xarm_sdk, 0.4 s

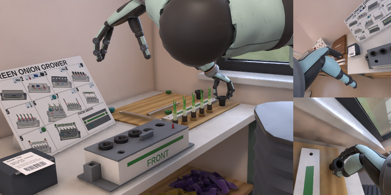R 210 -653 50, 0 0 -100, -97 -25 0, 36, tips 13 13 105, 20 61 106, 6 62 106. L 457 114 335, 0 0 -100, -100 0 0, 81, tips 13 10 103, 18 -89 104, 3 -90 105. Base. Camera 294 807 421, 16 -96 -25, -99 -16 -5
right.set_servo_cartesian([209.7, -652.5, 49.7, -179.8, -0.3, -75.3])
right.set_gripper_position(376)
right.move_thumb(12.8, 13.3, 104.8)
right.move_index(20.2, 60.7, 105.7)
right.move_middle(5.5, 62.3, 105.6)
left.set_servo_cartesian([457.3, 114.2, 334.6, 179.9, 0.0, -90.0])
left.set_gripper_position(850)
left.move_thumb(12.7, 10.3, 103.3)
left.move_index(17.8, -89.0, 104.3)
left.move_middle(3.5, -89.5, 105.2)
base.move(0.0, 0.0, 0.0)

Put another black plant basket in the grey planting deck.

right.set_servo_cartesian([210.6, -653.9, 95.9, -179.8, -0.2, -72.8])
right.set_gripper_position(195)
right.move_thumb(13.6, 29.1, 101.7)
right.move_index(19.3, 54.6, 103.6)
right.move_middle(5.4, 55.2, 103.5)
left.set_servo_cartesian([457.5, 114.0, 334.5, 179.9, 0.0, -90.0])
base.move(0.0, 0.2, 0.0)
